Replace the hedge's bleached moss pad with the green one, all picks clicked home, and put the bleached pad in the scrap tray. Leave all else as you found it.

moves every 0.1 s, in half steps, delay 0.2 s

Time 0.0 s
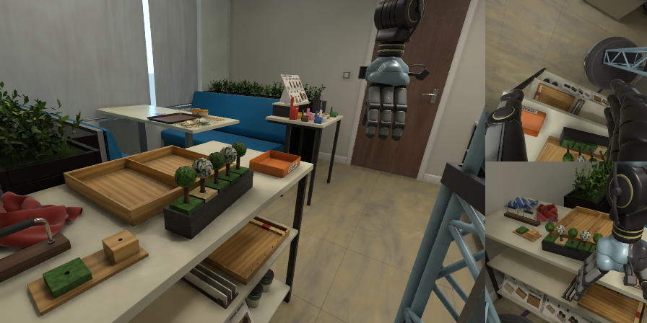C520 R594532424500600500479500402153t500408676i530590678m500590678r470590678e563354400

hold
Ri500503499r500503499
Ri500513494r500513494
Ri500520490r500520490
Ri500528483r500528483
Ri500521485r500521485
Ri500511491r500511491
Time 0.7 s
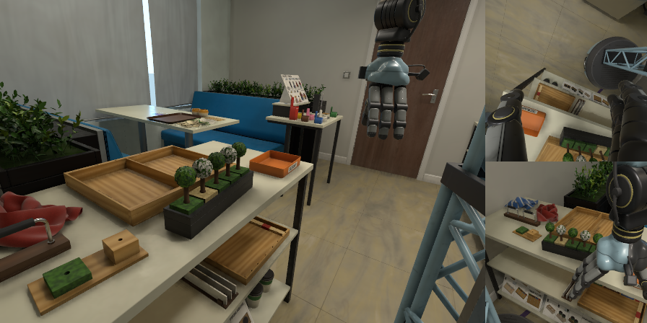C520 R594532424500600500479500402153t500407676i530611668m500590678r470611668e563354400

Ri500505496r500505496
Ri500503497r500503497
Ri500507494r500507494
R488500499t500504500m500497500
R468500498500498500500t500507500m500493500
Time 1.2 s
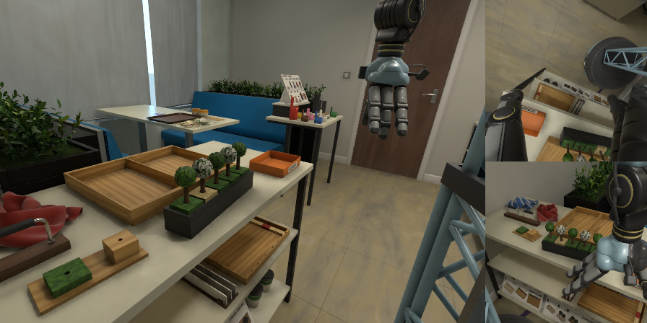C520 R594532424500600500479500402153t500407676i530619662m500590678r470619662e563354400

R440498498500492500500t500510500m500490500
R416496498500486500500t500510499m500490499
R400494499500478500500t500510499m500490499
R394496499500470500500t500508500m500490500
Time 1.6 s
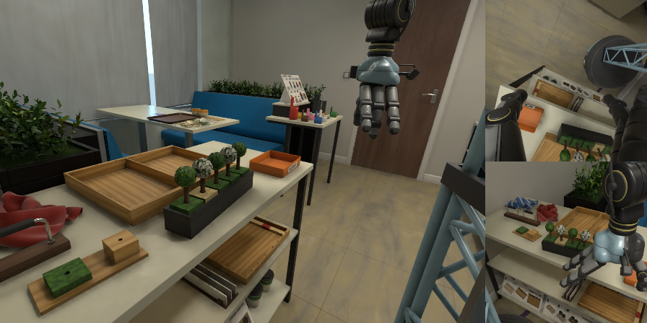C520 R582532424500600500484500401138t500418676i530625657m500579678r470625657e557352400

R392496499500464500500t500506500m500490500
R393498495500462500500t500506500m500489500
R393498495500462500500t500507500m500489500
R397498495500462500500t500508500m500489500
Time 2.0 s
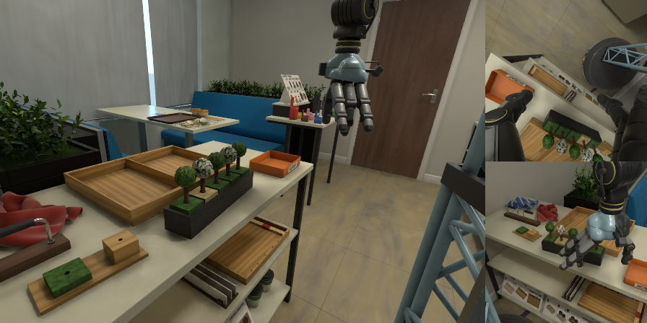C520 R560531423500600501509500400117t500426676i530625657m500566678r470625657e544349400

R396496497500462500500t500508499m500489500
R394496497500462500500t500508500m500489500
R393498493500464500500t500508500m500495500
R395498491500464500500t500509500m500495500e429496487
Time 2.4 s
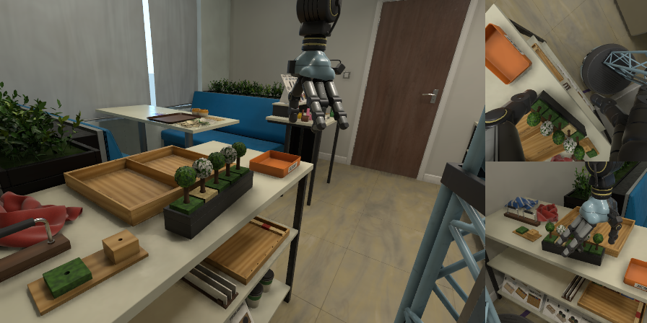C520 R538530422500600501536500407095t500435676i530625657m500553678r470625657e528348398

R395498487500462500500t500510500
R393500483498462502500t500510500
R396500469498462502500t500501500i500499500m500495500r500499500
R404498450500462500500t500508499i500497503m500483498r500497503
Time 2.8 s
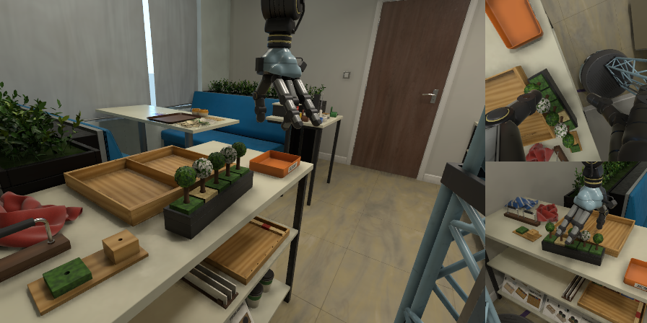C520 R516530419500600500560500420080t500445676i530625657m500548678r470625657e512348395

R414496438502464500500t500502500i500500499m500501500r500500499
R415498432500464500500t500504500i500501499m500501500r500501499
R415504434500464500500t500501500i500501499m500509501r500501499
R413508436500466500500
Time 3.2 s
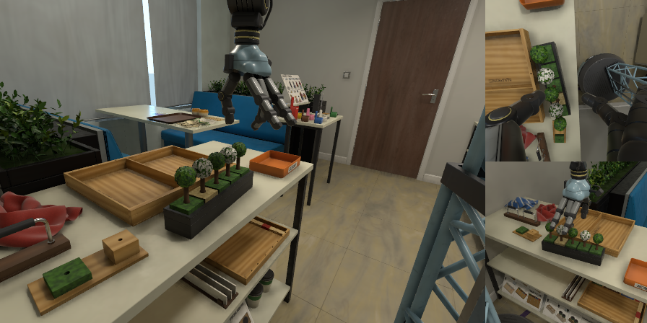C520 R497530407500600500579500439071t500449676i530622660m500543678r470622660e499346389

R422516439498474500500i500505496r500505496
R432522446498484500500
R451530461i500501498r500501498
R473530482500498502500
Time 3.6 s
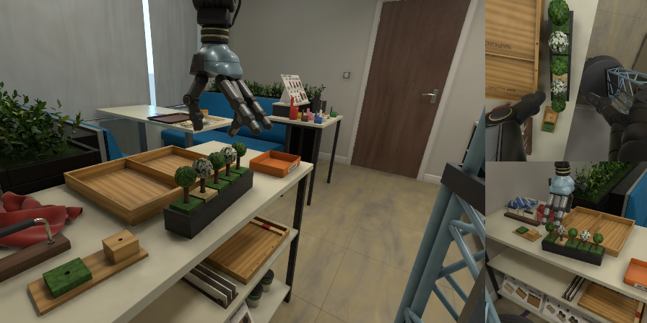C520 R481533394501600500589499455075t500450676i530625657m500548678r470625657e485348383

R492526495
R500516500i500501500r500501500
R502510500i500500501r500500501
R500504500i500500501r500500501
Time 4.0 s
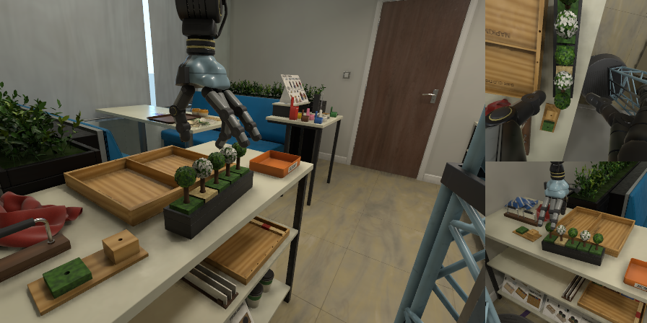C520 R478538392500600500590500456075t500450676i530625656m500548678r470625656e483353386

hold
hold
R500502500i500501499r500501499
R498518506
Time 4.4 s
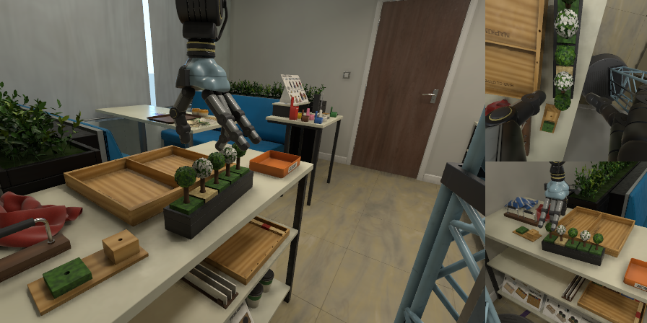C520 R478539392500600500590500456075t500450676i530623658m500548678r470623658e484354387

R497538514500502500500
R497556514
R499564510
R500554504
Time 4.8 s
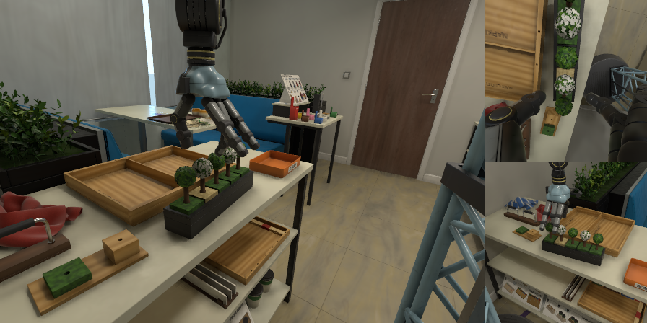C520 R477546394500600500589500455075t500450676i530623658m500548678r470623658e483361391

R498540502
R498526502
R500518500
R502508500
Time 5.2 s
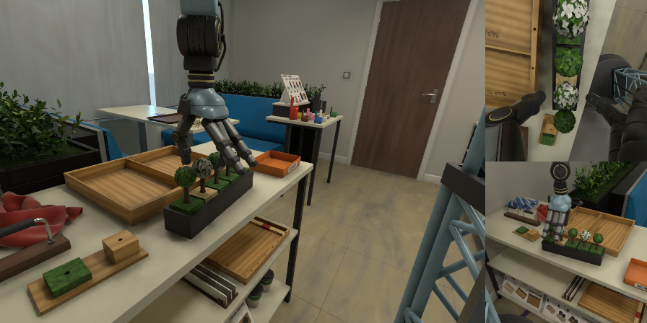C520 R477555395500600500589500455075t500450676i530623658m500548678r470623658e483370396

hold
hold
hold
Rt500504500m500496500
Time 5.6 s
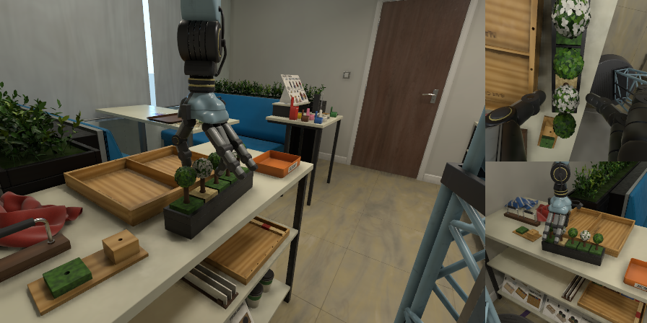C520 R477556395500600500589500455075t500450676i530623658m500548678r470623658e483371397

Rt500507500m500493500
Rt500510500m500490500
Rt500511500m500489500
Rt500512500m500489500
Rt500502500m500497500
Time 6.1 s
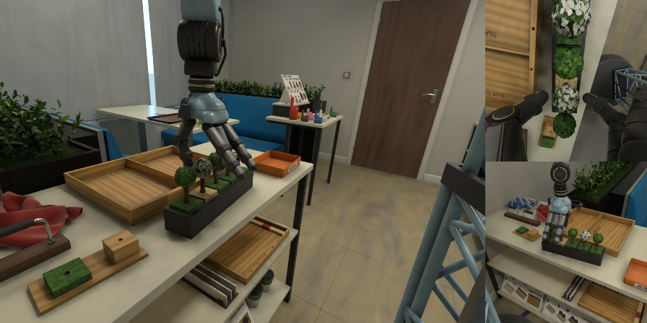C520 R477556395500600500589500455057t500459676i530623658m500538678r470623658e483371397

Rt500504499i500499500m500492498r500499500
Rt500508498i500496503m500486496r500496503
Rt500511497i500493506m500482495r500493506
Ri500493505r500493505
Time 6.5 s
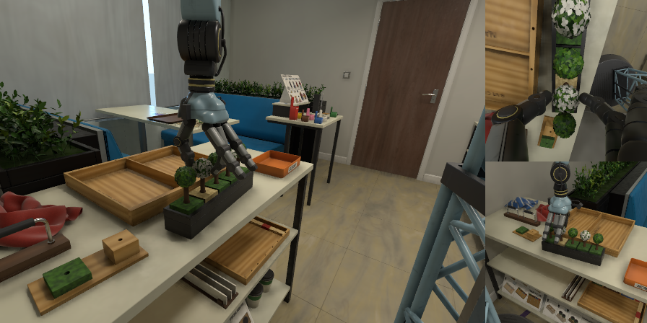C520 R477556395500600500589500455048t500463676i530619662m500534678r470619662e484371397

R500496500t500512497i500495504m500482495r500495504
R500492500i500495503r500495503
R500482500i500494504r500494504
R500474498
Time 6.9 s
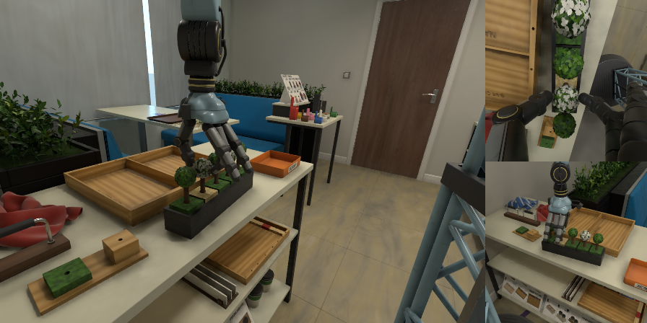C520 R477556395500600500589500455047t500464675i530611668m500533678r470611668e484371397

R498458498i500494503r500494503
R498434500
R496412494i500496502r500496502
R491398485i500495503r500495503
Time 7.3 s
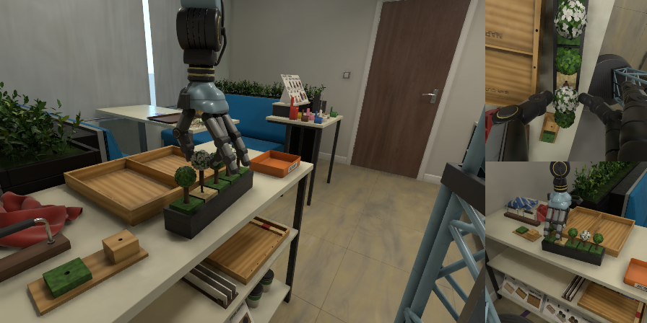C520 R477547395499600500589501455046t500464675i530603672m500533678r470603672e483362392

R480396475i500494503r500494503
R467404464
R452426447
R441456428i500498501r500498501e446460409
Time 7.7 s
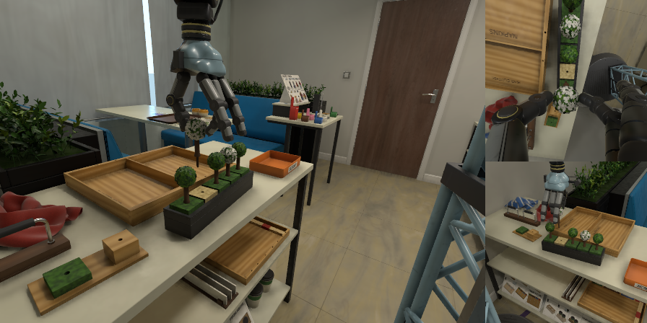C520 R473526390499600500589501455046t500464675i530597675m500533678r470597675e480342374

R430488417e439488428
R426512413e432510442
R424528415e429524451
R424538417500498500500e429534455
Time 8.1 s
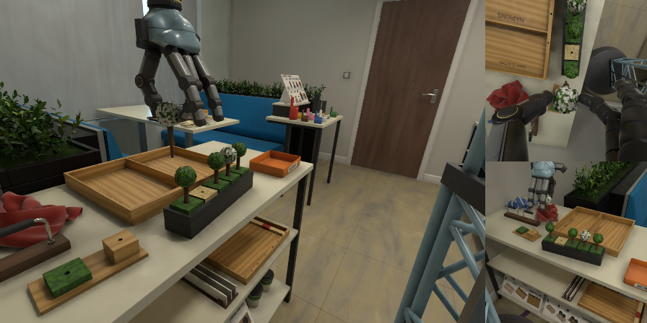C520 R460521374500600500589500455046t500464675i530596676m500533678r470596676e469338358

R431550423e434546468
R441564430e437560488
R456576445
R471584464
